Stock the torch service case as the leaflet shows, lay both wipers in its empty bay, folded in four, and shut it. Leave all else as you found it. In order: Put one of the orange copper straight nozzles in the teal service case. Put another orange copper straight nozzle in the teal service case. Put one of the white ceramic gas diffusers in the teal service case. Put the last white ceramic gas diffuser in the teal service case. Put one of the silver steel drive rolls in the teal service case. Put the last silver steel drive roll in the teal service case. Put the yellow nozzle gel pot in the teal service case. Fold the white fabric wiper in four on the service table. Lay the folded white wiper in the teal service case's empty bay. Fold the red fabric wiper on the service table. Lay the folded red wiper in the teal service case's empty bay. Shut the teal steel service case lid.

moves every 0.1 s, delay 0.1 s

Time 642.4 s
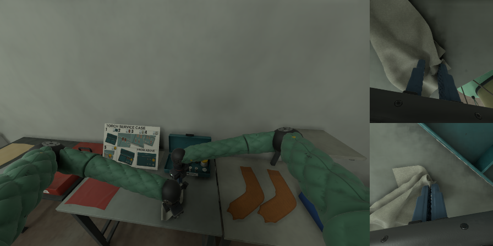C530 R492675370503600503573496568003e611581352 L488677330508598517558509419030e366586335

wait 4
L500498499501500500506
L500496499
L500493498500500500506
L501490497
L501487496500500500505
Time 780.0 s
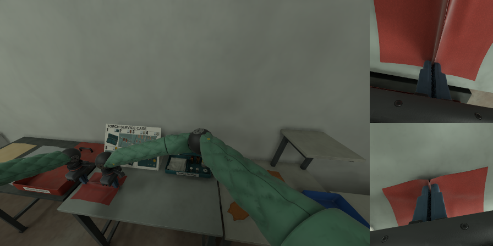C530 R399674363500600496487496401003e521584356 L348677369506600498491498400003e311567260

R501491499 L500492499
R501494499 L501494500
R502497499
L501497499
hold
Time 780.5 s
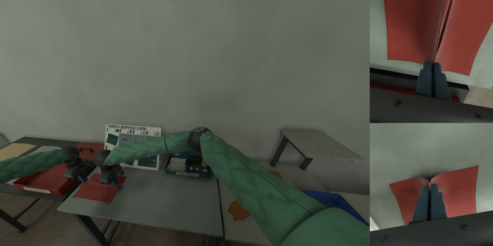C530 R399671363500600496487496401003e521582356 L348674369506600498491498400003e311567259

R501498499
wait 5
R502497499 L501497499
R502496499 L501494499
R501492500 L502491499
R501488499 L502488498
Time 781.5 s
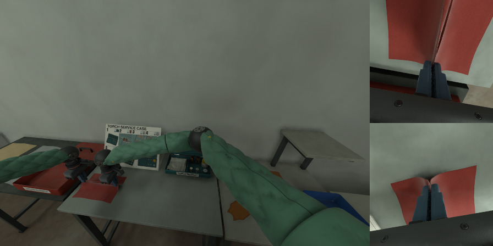C530 R400671363500600496487496401003e522582356 L348674369506600498491498400003e310567259

R502483499 L502484498
R503480498 L503480498
R503478498 L504476498500500501500
R504478498 L504475499
R505477499 L505476500
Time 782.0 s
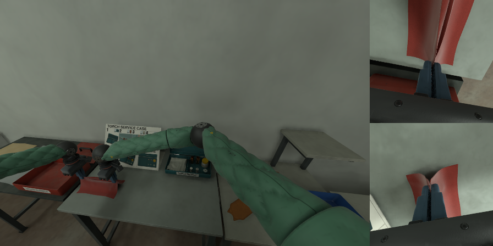C530 R400661363500600496487496401003e523577358 L349664369506600498491498400003e310565256

R507477499 L507477500
R511478499 L511478500
R515480500500501500500 L516479501
R520483500 L521481502
R524487501 L524484501
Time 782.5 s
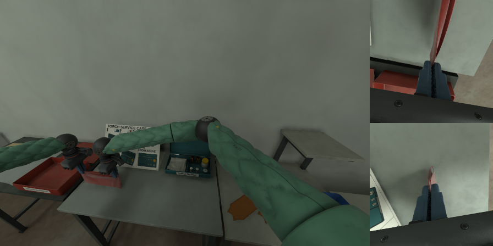C530 R405651363500600496486496401003e529571360 L354653369506600498491498400003e310563256

R527489502 L527488499e503498515
R530491501 L528492499
R532494500 L531495499
R534496500 L534497500
R534498499 L535499500
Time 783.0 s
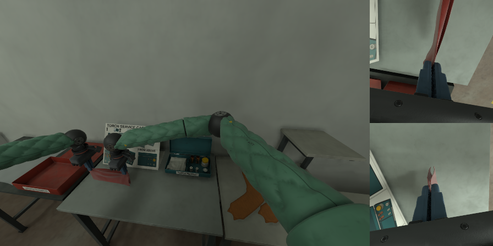C530 R420646364499600496486496401003e543567363 L368648370506600498491498400003e310561261

R535498499 L535499500
R534499499 L534499499
R533501498 L534499499e508500524
R535501499 L535499500
R537500500 L536498501
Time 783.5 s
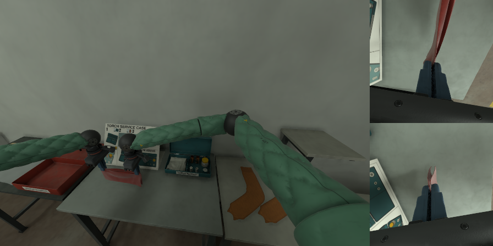C530 R437646364499600496486496401003e559565365 L386648370505600498491498400003e313562270

R538500501 L537498500
R536500500 L537497500
R536499499e529498497 L537498499
R535498499 L536500498e513503527
R535498499 L536500498
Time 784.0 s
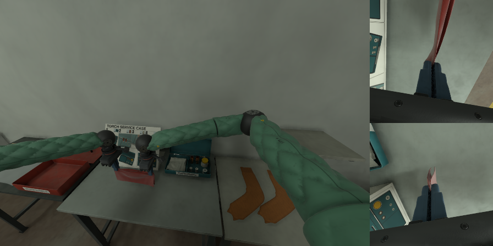C530 R454648364500600496486496401003e577565364 L403649370505600498491498400003e318563282

R536502499 L535502498
R534499500 L534498500
R533500499e527500494 L533500499
R531500500 L531499499
R528499501 L528498499
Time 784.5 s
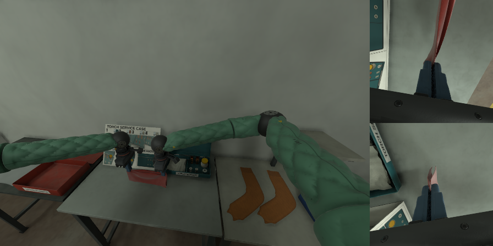C530 R473649364499600496486496401003e594565360 L422651370505600498491498400003e324566294

R525500500 L524499499
R519500499 L519499500e512501518
R513500499 L514499500
R508499499 L508498500
R504498499 L504498499
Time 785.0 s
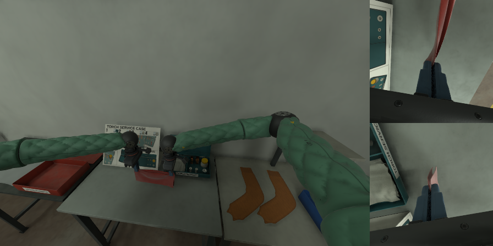C530 R483649365500600496486496401003e604564357 L431651370506600498491498400003e329566302

R502498498
hold
hold
hold
hold
hold
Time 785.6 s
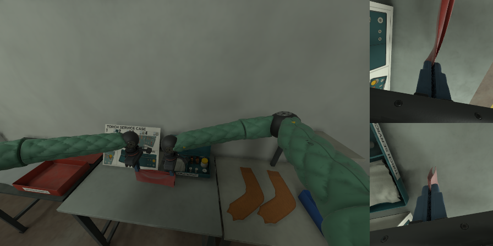C530 R483649364500600496486496401003e605564357 L432651370506600498491498400003e329566303

hold
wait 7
R501499498e497500501 L501498498501500500500
R500499497501500500500 L501499497502500500500
R500500494502500500500 L501500495503500500500
R500502491503500500500 L501502492503500500500
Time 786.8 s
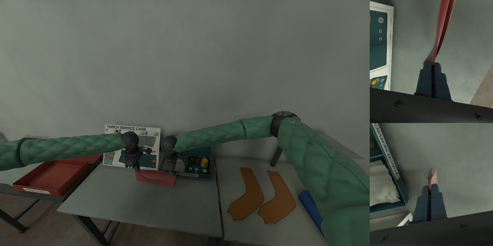C530 R483650364500600497486497401003e605564357 L432651370506600499491500400003e329566302

R500502490504500500500 L500503490504500499500
R500502488506499499500 L499504489505500499500
R499504487507499499500 L498505487507500499500
R499506486507500499500 L498507486507500499500
R499509485506500499500 L499509485507500499500
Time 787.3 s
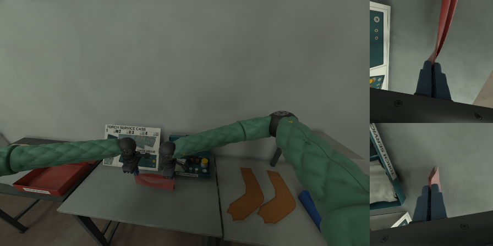C530 R482652359501600505487505401003e603564358 L431654365507599508491508401003e326568297

R500512483506500499500 L500511485507500499500
R500515483506500499500 L499514483507500499500
R499515484507500499500e486508504 L499514482506500499500
R498514484507500499500 L500514482506500499500e495509490
R497514483507500499500 L500516483507500500500
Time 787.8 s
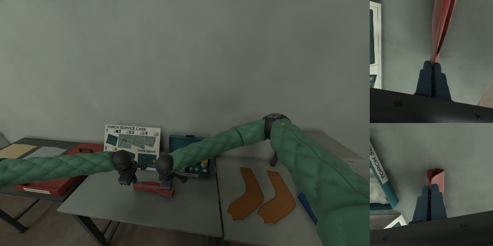C530 R482658351503599516487516402003e598567359 L431660358509598519491520402003e321572289

R498514483506500499500 L500515484507500500500
R499516484506500500500 L499517484506500499500
R499517484506500500500 L498517485506500499500
R499516484506500499500 L497515486506500499500
R499514485507500499500 L498515485507500499500
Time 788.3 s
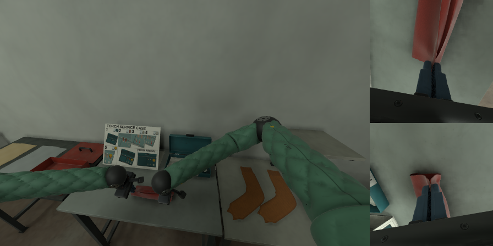C530 R480665344504596526487527404003e591572361 L430667351510595529492530405003e318575282

R498513485507500499500e482511502 L498516484507500499500
R499511486506500499500 L499514484506500499500
R499510486505500499500 L500511484505500500500
R501509487504500500500 L501509486505500500500
R501505489504500500500 L501505489504500500500
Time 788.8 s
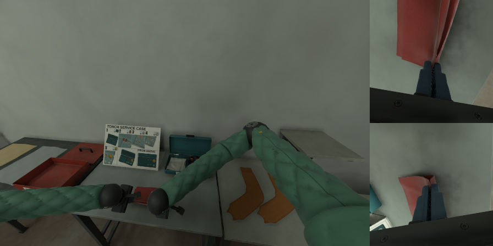C530 R479674336506592538488538408003e582579362 L429677343512591541492542409003e316581275

R501502491503500500500 L500502491503500500500
R500502492502500500500 L500501493
L501500495501500499500
R501500497501500499500 L501499497
L501499498501500500500
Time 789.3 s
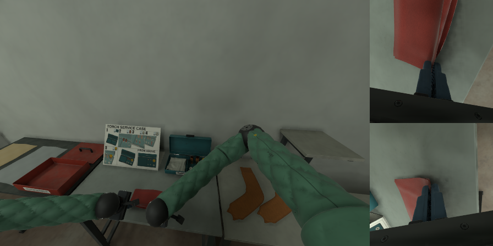C530 R479676332506591542488542410003e579583362 L428679339512589545493546411003e315582272

hold
hold
hold
R500499499500500501515 L501498499500500500515
R500499499500500501506 L500498499500500500505
hold
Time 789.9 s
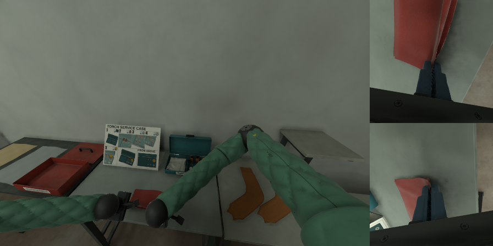C530 R479676332506590542489543410003e578583362 L428680339513588545493546412003e315583272

hold
hold
hold
R501499499500500500503 L501498499500500501503
hold
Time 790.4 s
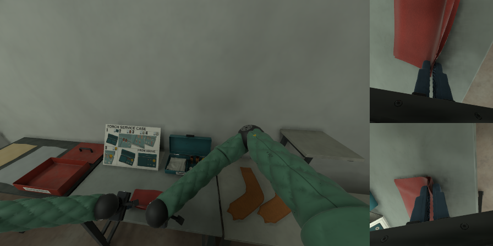C530 R479676332506590542488543410007e578583362 L428679339513588545493546412007e315582271

R501498498501500500508 L502498499500500500505
R501497497 L502497499
R501496496500500500503 L501496499500500500503
R501495496 L500494497
R500493495500500500503 L499492494499500501504
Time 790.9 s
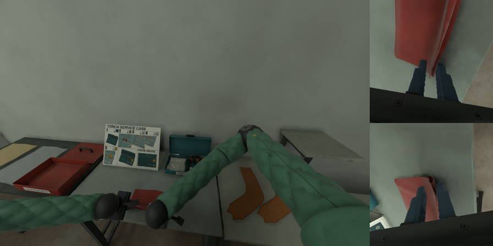C530 R479675331506590542488543410018e578583362 L428679339512588545493546412017e315582271

R499489492 L499489492
R499487491501500500504 L499486491500500500505
R500486491e495494502 L498484490
R499487493499502501504 L496484492499500500507
R498487495496506502500 L494485496497500501500
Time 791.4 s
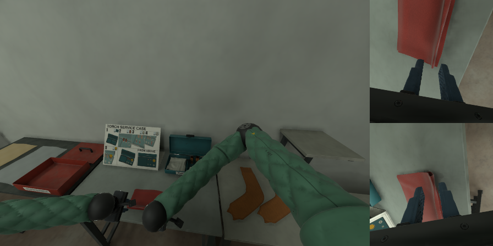C530 R478671328506590543488544411025e576581363 L427673335512589545493546411026e313580268

R497488499494510503504 L491487502495500501506
R495489503493512503500 L488487506493500501500e497485497
R494490505492514504503 L485487507492500501507
R494491506492514504500 L484487507492500501500
R494491506492514504504 L483488508492500501506
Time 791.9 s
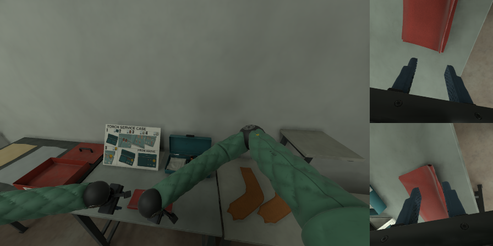C530 R476665328508594532470533410036e579583362 L421667336511593536492537407046e311573264

R493489506492514504500 L483488510492500501500
R492490506492514504504 L484488509492500501507
R492491506492514504500 L484487510492500502500
R492491507492514504504 L484487508491500502506
R492492506492514504500 L485487508492500502500
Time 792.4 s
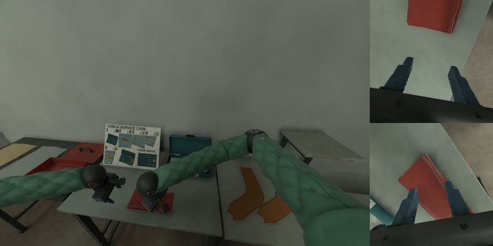C530 R471660332507599514444515419048e584588360 L411660342509598520491521403065e310568262

R492494505494514504503e502508498 L486488506493500501507
R492496505496515503500 L485489506495500501500
R492498506498516502503 L484489505496500501507
R492502505499517502500 L484489506
R492503505500517502503 L485489506498500500506
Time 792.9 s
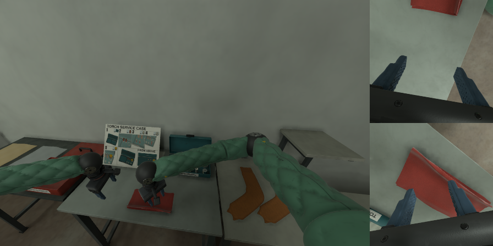C530 R466659335504600503423505437054e585592359 L402655345507599509491510401079e310566260

R493503505500518502500 L484489506497500500500
R493502505500517502503 L485489506497500501507
R493503505499517502500 L485489505498500501500
R493503505499517502503 L485489506498500501507e500495501
R493503506500517502500 L486489506498500501500
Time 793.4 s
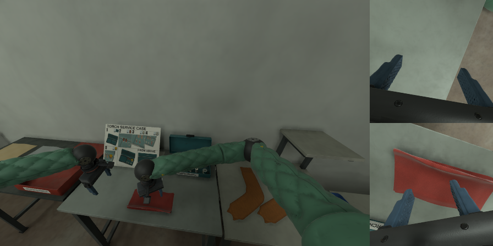C530 R462661338501600501407502464063e583598357 L394650349507600505491506401099e309564257

R493503507500517502503 L486488507498500500506
R493503507500517502500 L486489506497500500500
R492502507500517502500 L486489506497500501505
R493502505500517502500 L486490506498500501500
R494502505500515502500 L487490506498500501500
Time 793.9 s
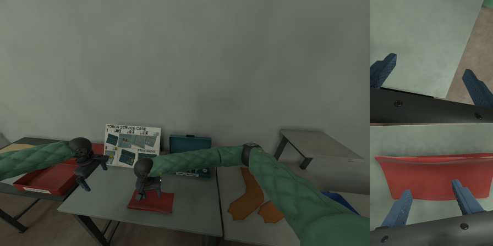C530 R457663342498600501400498495066e581604356 L386645352506600500490501400110e308562256

R495502504500512502500 L489492505
R496501502500509501505 L493494503499500500500
R498500501500506501500 L495496501
R499499500500503501500 L497496500
R500499499500501500497
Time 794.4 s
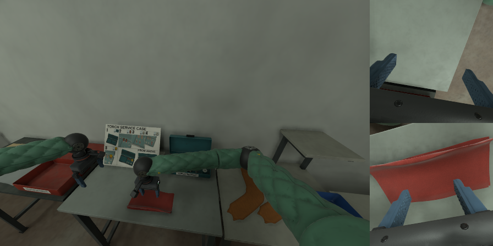C530 R455665344496600501401496512071e580608354 L381643355506600498490499400110e308561255

L501498499
hold
hold
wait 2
R502500499
R502503500
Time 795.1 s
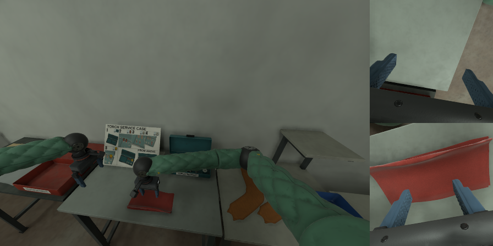C530 R455665344496600501401496513068e580609354 L381642355506600498490499400110e308561255

R502508500
R501513501500500501500
R501518501e498508498
R500521501 Le501499507
R500519500500499500500
